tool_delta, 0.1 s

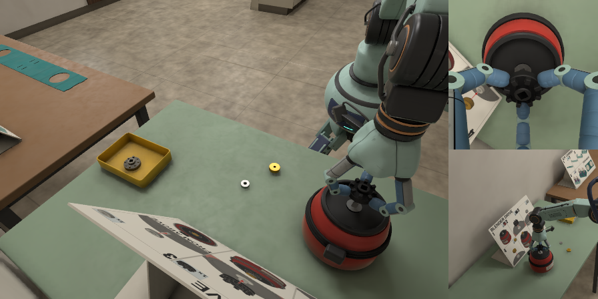R 220 389 270, 0 100 0, 100 0 -4, 37, tips 0 -26 132, 23 14 132, -23 13 132. Camera 537, -3 71 70, 100 4 0

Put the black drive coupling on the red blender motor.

R500501504500500500485t500507496i492496497m508495496
